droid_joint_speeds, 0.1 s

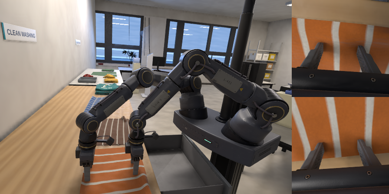R joints -4 83 -2 38 -22 61 34, 668 -132 818, 1 -1 -100, 35 94 0, 64. L joints -40 77 -20 77 4 38 11, 484 -73 818, 1 0 -100, 34 94 0, 64. Torso joints 592. Base. Camera 796 453 1318, -53 -80 -28, -84 53 7

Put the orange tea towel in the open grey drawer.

[0.01, 0.05, 0.00, -0.04, 0.00, -0.01, -0.01, 0.42, 0.01, 0.04, 0.01, -0.03, 0.00, -0.01, 0.01, 0.42, 0.000, 0.000, 0.000, 0.00]
